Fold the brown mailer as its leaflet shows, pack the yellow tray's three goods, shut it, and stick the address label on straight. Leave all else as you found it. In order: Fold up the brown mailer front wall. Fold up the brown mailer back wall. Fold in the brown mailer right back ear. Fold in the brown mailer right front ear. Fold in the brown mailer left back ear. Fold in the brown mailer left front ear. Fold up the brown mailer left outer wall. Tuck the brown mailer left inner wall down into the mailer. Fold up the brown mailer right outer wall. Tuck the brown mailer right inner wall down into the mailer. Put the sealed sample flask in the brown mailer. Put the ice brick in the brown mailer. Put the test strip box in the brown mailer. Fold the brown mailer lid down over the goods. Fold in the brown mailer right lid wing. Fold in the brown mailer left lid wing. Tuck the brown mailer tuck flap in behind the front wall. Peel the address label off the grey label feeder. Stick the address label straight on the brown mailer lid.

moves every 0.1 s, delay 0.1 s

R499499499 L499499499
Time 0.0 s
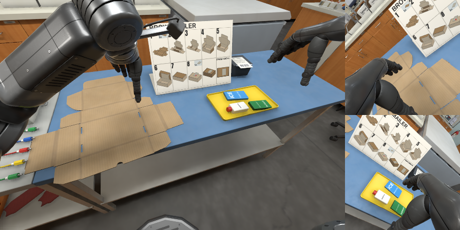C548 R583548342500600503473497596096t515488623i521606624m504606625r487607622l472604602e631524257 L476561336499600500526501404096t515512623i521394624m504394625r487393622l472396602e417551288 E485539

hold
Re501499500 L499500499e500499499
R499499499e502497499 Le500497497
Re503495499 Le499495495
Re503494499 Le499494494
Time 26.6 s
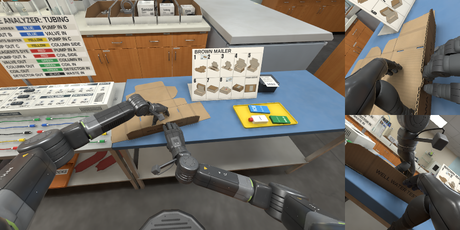C547 R495640345484580558477440577096t515488623i521606624m504608625r487607622l472604602e584618275 L485644374501600503442503419096t515508623i521394624m504393625r488393622l472396602e414587299 E497546

Rm499504499
hold
Rm499504500 Lm500504501
Rm499503500
hold
hold
Rm499503500
Rm499502500 Lm500505501
Lt502500500
hold
Rm499502499
hold
hold
Lm501505501
hold
Rm500501500
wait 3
Ri500501500m500501500
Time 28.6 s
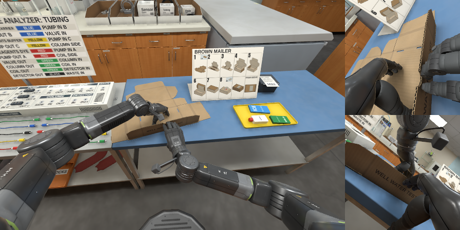C547 R495640345484580558478440577096t515488623i521605625m504607625r487607622l472604602e584618275 L485644374501600503442503419096t516508623i521394624m504393625r488393622l472396602e414587299 E497546

Lm500506501
hold
Ri500502499m500501500 Lm500506502
Rm500501500
Ri500502500
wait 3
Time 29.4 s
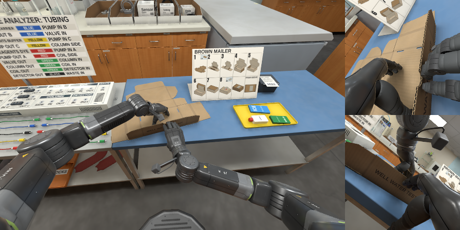C547 R495640345484580558478440577096t515488623i521604625m504606625r487607622l472604602e584618275 L485644374501600503442503419096t516508623i521394624m504394626r488393622l472396602e414587299 E497546

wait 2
Ri500502500
Lm500506500
Ri500502499
Lt501500500
Ri500503499
Ri500501499 Lm501504501
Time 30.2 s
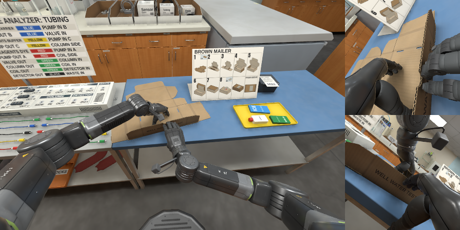C547 R495640345484580558478440577096t515488623i521605624m504607625r487607622l472604602e584618275 L485644374501600503442503419096t516508623i521394624m504395625r488393622l472396602e414587299 E497546

Ri499500500
hold
Ri499496502
Lt500500501m500503501
Ri500497501
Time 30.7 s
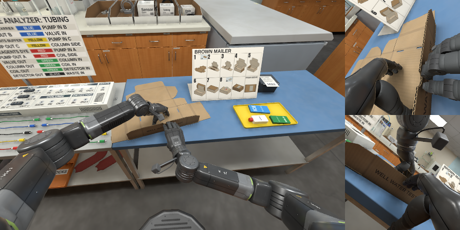C547 R495640345484580558478440577096t515488623i520604625m504606625r487607622l472604602e584618275 L485644374501600503442503419096t516508623i521394624m504395625r488393622l472396602e414587299 E497546

R500501500499500500500i501502499
Ri501504499
Lt500500499
R499501501 Lm501502501
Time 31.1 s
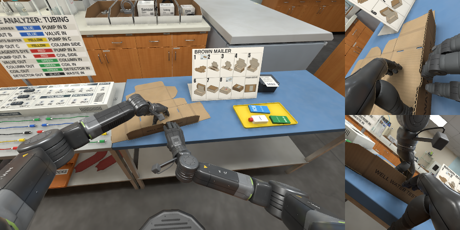C547 R495640345484580558478440577096t515488623i521602626m504606625r487607622l472604602e584618275 L485644374501600503442503419096t516507624i521394624m504395625r488393622l472396602e414587299 E497546

Ri500503499
Rm500502499
hold
Ri500502499
Ri500503499
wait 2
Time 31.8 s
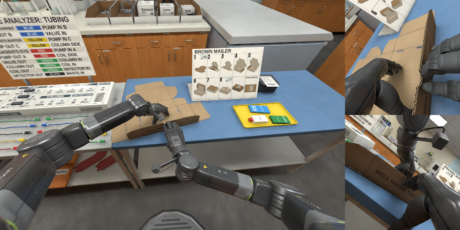C547 R495640345484580558478440577096t515488623i521605625m504607625r487607622l472604602e584618275 L485644374501600503442503419096t516508623i521394624m504394625r488393622l472396602e414587299 E497546

Rm500501500 Lm500502501
Ri500503499
Rm500501501
Ri500503499 Lm500501501
Ri500504499
hold
R500501498
R501501495
R502502491 Lm501501501
R503502488
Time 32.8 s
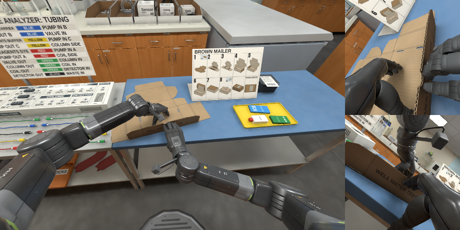C547 R495640344484580558478440577096t515488623i521605624m504607626r487607622l472604602e585618274 L485644374501600503442503419096t516508623i521394624m504394626r488393622l472396602e413587299 E497546

R504503486m501501499
R504503487i501504499 Lm501500500
R504502489i500501500
R503501492i500499500 Lt499500500
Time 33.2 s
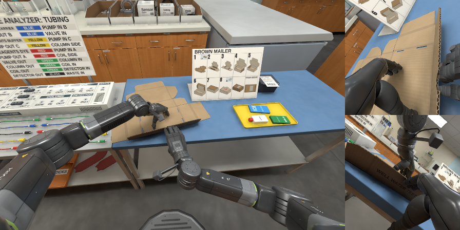C547 R497641339484580558478440577096t515488623i521607624m505606625r487607622l472604602e586619271 L485644374501600503442503419096t516508623i521394624m504394626r488393622l472396602e413587299 E497546

hold
hold
R500500500m499500500
Lm500500501
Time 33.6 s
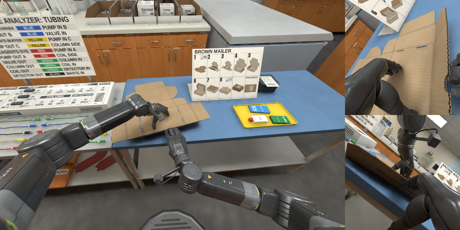C547 R498642337484580557478440577096t515488623i521602625m505607625r487607622l472604602e587619270 L485644374501600503442503418096t516508623i521394624m504394625r488393622l472396602e414587299 E497546

hold
hold
hold
hold
Lm500499500
hold
hold
hold
Rm499501500
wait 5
Lm501499500
hold
hold
hold
